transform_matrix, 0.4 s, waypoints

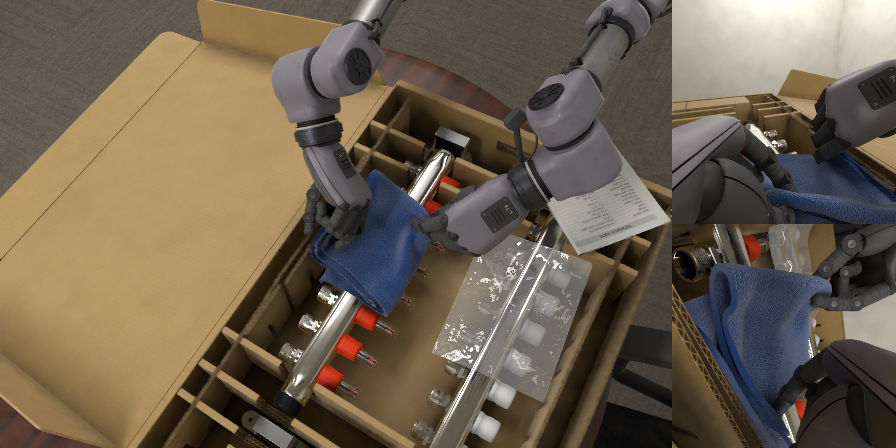R 685 -78 124, 65 -9 -75, 1 99 -11, 19, tips 15 23 124, 23 70 126, 5 43 74, -11 40 66, -27 38 60. L 601 38 138, 6 -64 -77, -98 12 -18, 0, tips 10 -44 123, 22 -59 125, 5 -45 63, -12 -43 56, -28 -40 51. Base. Camera 974 193 883, -36 -31 -88, -53 84 -8
right matrix: -0.756 0.010 0.655 0.685 -0.064 0.994 -0.089 -0.078 -0.652 -0.109 -0.751 0.124; gripper: 0.019; thumb: 0.015 0.023 0.124; index: 0.023 0.070 0.126; middle: 0.005 0.043 0.074; ring: -0.011 0.040 0.066; little: -0.027 0.038 0.060
left matrix: -0.207 -0.976 0.061 0.601 -0.761 0.122 -0.637 0.038 0.614 -0.178 -0.769 0.138; gripper: 0.000; thumb: 0.010 -0.044 0.123; index: 0.022 -0.059 0.125; middle: 0.005 -0.045 0.063; ring: -0.012 -0.043 0.056; little: -0.028 -0.040 0.051
base: 0.000 0.000 0.000

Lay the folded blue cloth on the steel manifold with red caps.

right matrix: -0.756 0.010 0.654 0.685 -0.064 0.994 -0.089 -0.083 -0.651 -0.109 -0.751 0.122; gripper: 0.011; thumb: 0.015 0.028 0.124; index: 0.022 0.064 0.126; ring: -0.011 0.040 0.067; little: -0.027 0.038 0.059
left thumb: 0.016 -0.052 0.120; index: 0.021 -0.050 0.121
